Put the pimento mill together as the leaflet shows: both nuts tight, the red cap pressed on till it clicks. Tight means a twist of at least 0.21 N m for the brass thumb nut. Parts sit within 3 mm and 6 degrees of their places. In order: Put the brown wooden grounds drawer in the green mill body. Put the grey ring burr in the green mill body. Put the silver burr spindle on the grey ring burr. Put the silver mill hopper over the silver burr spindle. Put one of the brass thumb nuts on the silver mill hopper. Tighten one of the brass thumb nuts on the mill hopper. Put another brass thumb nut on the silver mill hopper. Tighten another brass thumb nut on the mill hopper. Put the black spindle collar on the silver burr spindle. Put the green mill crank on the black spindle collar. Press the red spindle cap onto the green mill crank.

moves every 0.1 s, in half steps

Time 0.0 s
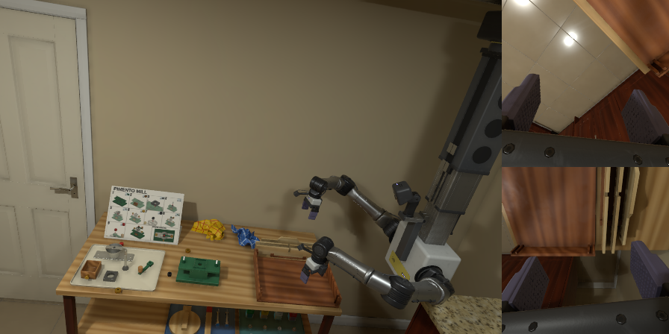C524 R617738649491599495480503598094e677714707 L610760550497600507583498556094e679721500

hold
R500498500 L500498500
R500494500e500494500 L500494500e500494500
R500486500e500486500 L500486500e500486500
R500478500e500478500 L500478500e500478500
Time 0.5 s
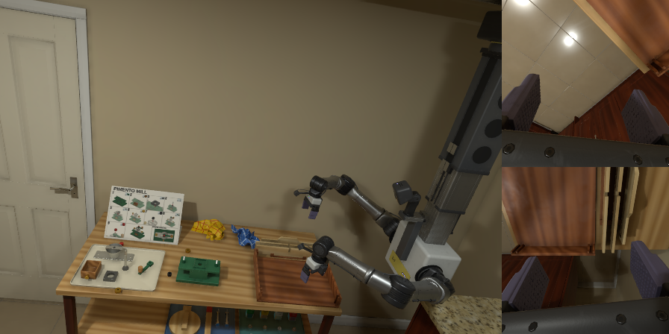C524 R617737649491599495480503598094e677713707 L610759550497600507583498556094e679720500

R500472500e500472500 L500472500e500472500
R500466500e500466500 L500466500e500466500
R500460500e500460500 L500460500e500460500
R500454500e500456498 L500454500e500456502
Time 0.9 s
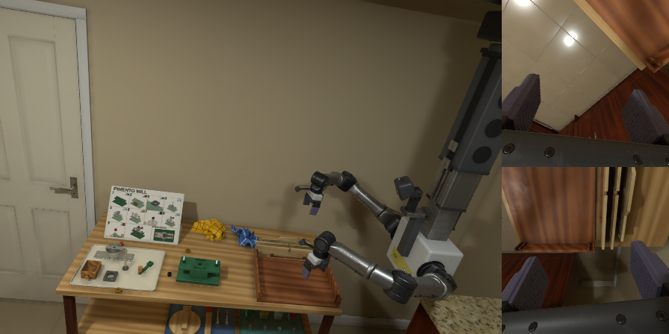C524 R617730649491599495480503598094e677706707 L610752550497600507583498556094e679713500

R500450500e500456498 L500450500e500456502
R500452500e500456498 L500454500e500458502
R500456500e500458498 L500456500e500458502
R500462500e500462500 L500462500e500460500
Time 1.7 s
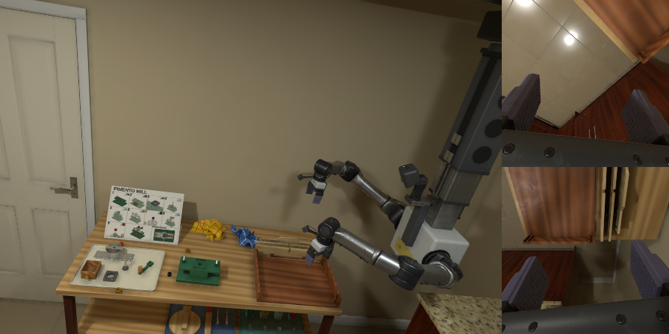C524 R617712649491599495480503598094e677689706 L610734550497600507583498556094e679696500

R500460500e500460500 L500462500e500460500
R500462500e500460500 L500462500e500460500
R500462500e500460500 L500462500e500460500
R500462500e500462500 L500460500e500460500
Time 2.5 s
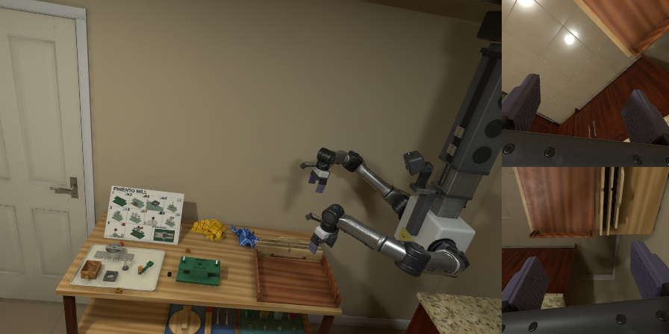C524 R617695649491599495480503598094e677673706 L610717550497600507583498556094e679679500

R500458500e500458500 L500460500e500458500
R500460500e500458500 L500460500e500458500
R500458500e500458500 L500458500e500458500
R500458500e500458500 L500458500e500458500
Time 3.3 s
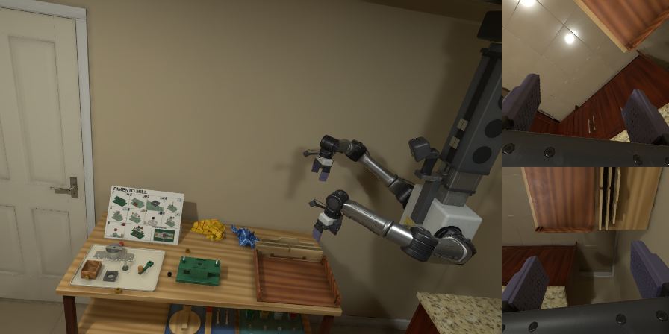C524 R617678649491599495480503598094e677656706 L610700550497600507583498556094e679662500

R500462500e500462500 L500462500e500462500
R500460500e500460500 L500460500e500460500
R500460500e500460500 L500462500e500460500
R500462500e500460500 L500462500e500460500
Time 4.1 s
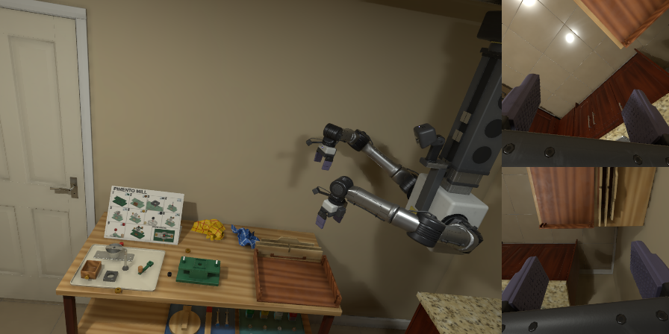C524 R617662649491599495480503598094e677640706 L610684550497600507583498556094e679646500

R500460500e500460500 L500460500e500460500
R500462500e500460500 L500462500e500460500
R500460500e500460500 L500460500e500460500
R500460500e500460500 L500458500e500460500
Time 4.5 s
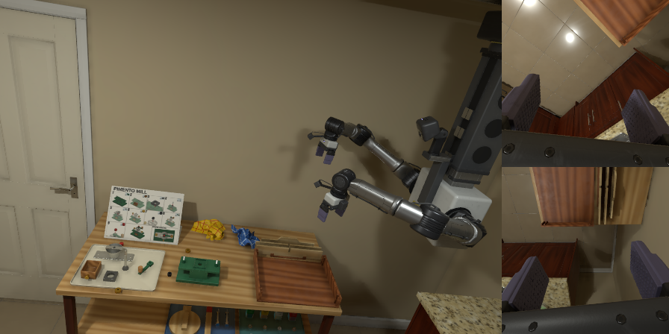C524 R617654649491599495480503598094e677631706 L610676550497600507583498556094e679638500

R500460500e500460500 L500460500e500460500
R500460500e500460500 L500462500e500460500
R500458500e500460500 L500460500e500460500
R500462500e500462500 L500462500e500462500
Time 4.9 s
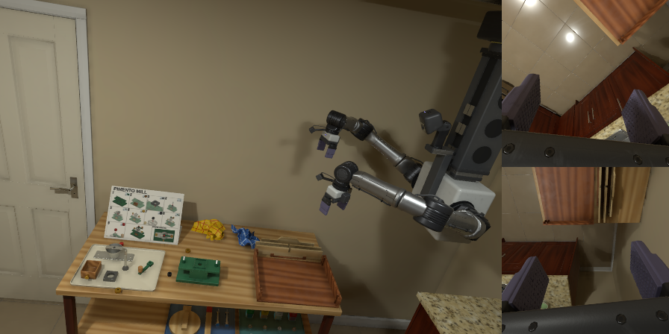C524 R617646649491599495480503598094e677623706 L610668550497600507583498556094e679630500

R500468500e500464502 L500466500e498464498
R500474500e499466504 L500474500e498466498
R500480500e500476502 L500482500e498476498
R500490500e500488500 L500490500e498488500
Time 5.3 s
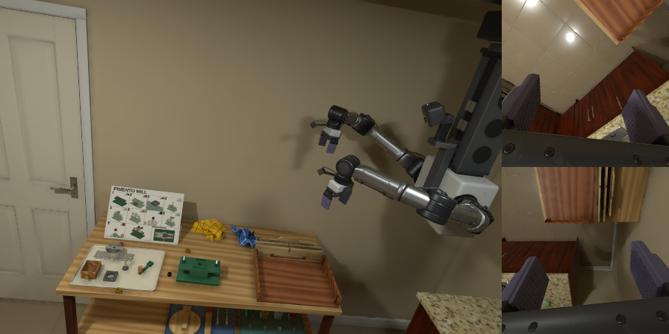C524 R617640649491599495480503598094e677616707 L610662550497600507583498556094e679623500

hold
hold
hold
R511480486500500502500
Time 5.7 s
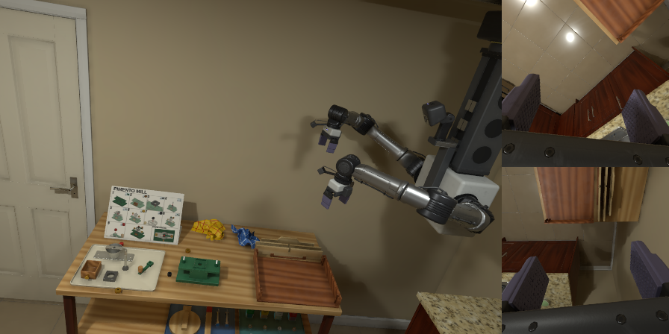C524 R617640649491599495480503598094e677616707 L610662550497600507583498556094e678623500

R520460467499500504500
R532438451500500510500
R535430443501500516500
R538424438500500520500
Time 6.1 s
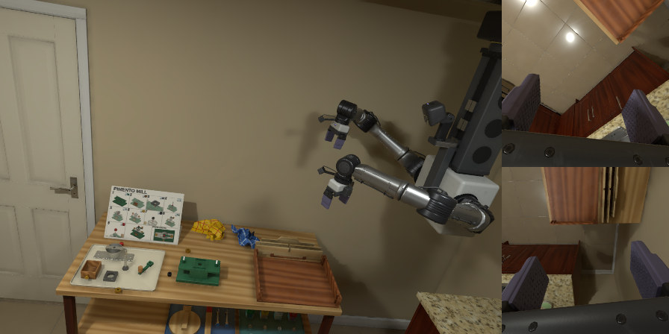C524 R623629640485599495480502598094e678610703 L610662550497600507583498556094e678623500

R538422436498500522500
R540420438498500522500
R540420438498500522500
R540422436500500522500
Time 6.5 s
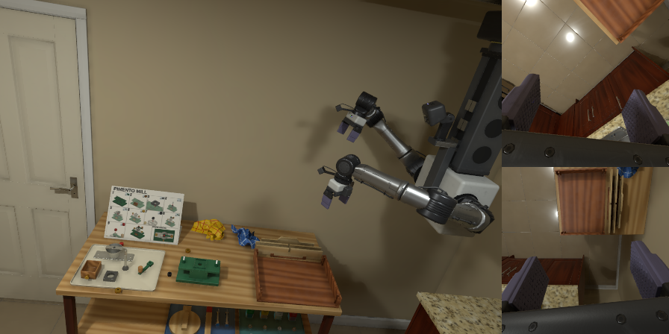C524 R631613628469595494480500598094e681600697 L610662550497600507583498556094e678623500

R538422436500502522500e524444458
R538422438500502522500e527444454
R538422438498500522500e527448452
R540422438498500522500
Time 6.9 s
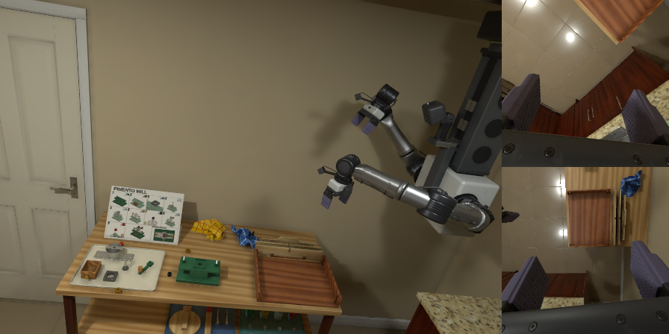C524 R639597615455589494481497598094e686589688 L610662550497600507583498556094e678623500

R538422438498500522500
R535432445499500516500
R529442453500500512500
R523458466
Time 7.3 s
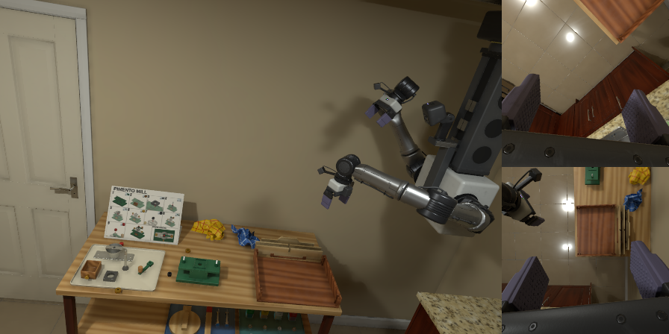C524 R647582603444583493482496598094e692581677 L610662550497600507583498556094e678623500

R517472477
R508486489
hold
hold
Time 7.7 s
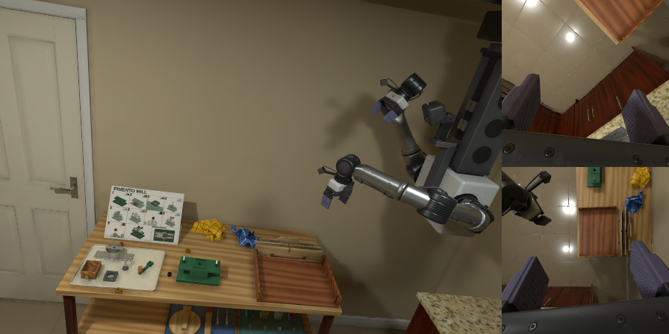C524 R649578600443582493482496598094e693579674 L610662550497600507583498556094e678623500

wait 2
L500506502502500498500
L501514504507498497500
L504526509513498494500
L506534513518498491500
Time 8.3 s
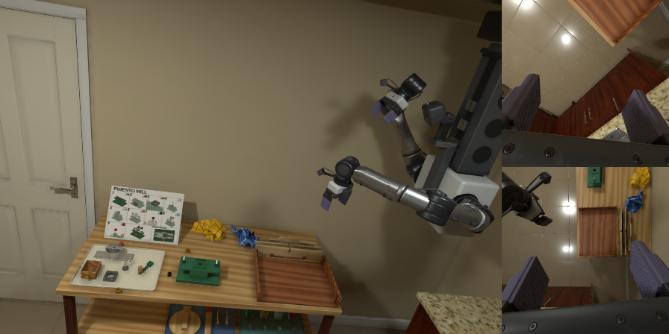C524 R649579600443582493482496598094e693579674 L611664551499599512582494556094e678625499

L507546518525496488500
L508552522529492487500e499538484
L512558523534490484500
L513562527538488483500
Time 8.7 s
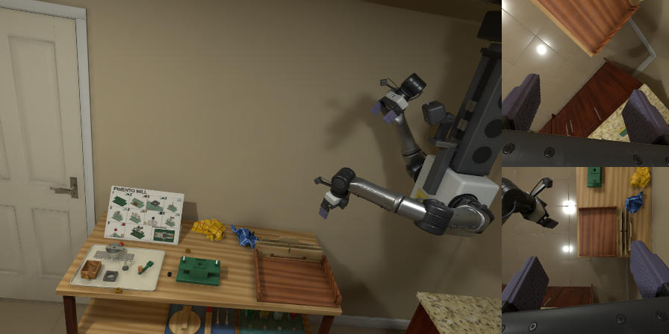C524 R649579600443582493482496598094e693579674 L612675555507595531578476557094e678633496

L515566527543484479500
L516568525545478478500e507570471
L516568523548474474500e514568470
L515566519548468472500
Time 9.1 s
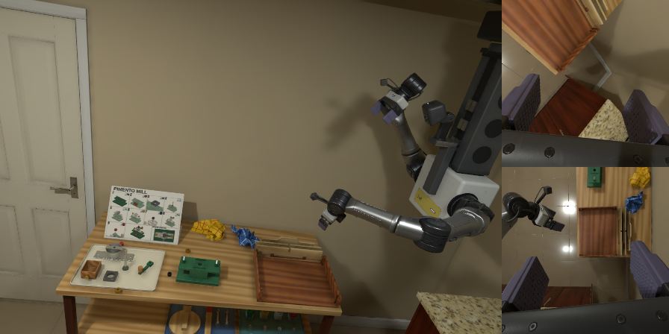C524 R649578600443582493482496598094e693578674 L615688560513578561564447555094e679647490

L512568512548464470500
R500498500500500502500 L507564505549458468500
L505568495549452464500
L501572482546446462500e545580464
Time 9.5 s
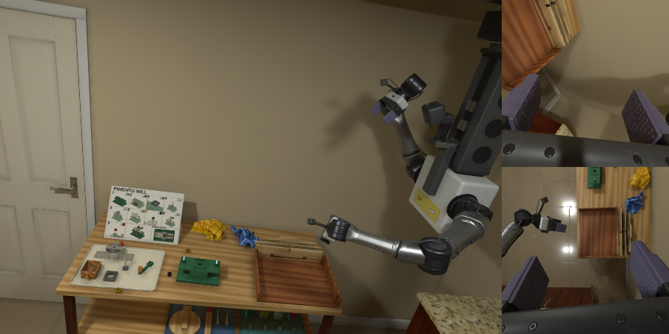C524 R649579600443582493482496598094e694579674 L617702562506550586534417545094e685665483

L498578467542442459500e551574465
L498584455541440457500e557572466
L501594439537436454500
L506602426532434451500
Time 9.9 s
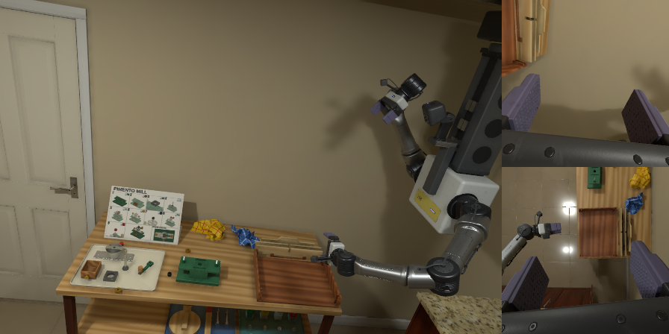C524 R649579600443582493482496598094e693579674 L617719553477525594490403523094e697680477

L512612413526432448500
L522620402521432445500
L536628393517432442500e577538468
L552632388513434441500e577528470
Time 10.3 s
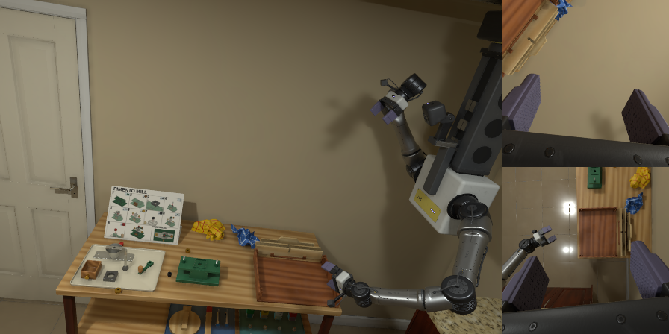C524 R649579600443582493482496598094e693579674 L622744533444526579449414492094e713691470

L568634385509434443500e578524472
L583630383505438442500
L599628386503440442500
L612618389501444441500
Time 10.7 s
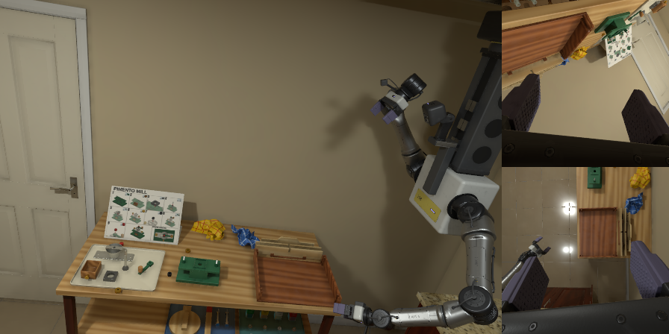C524 R649579600443582493482496598094e693579674 L639771510430550551429442460094e729694465

L625610395500448443500
L628594402498452445500
L634584413496456446500
L633568421495460448500e548484483
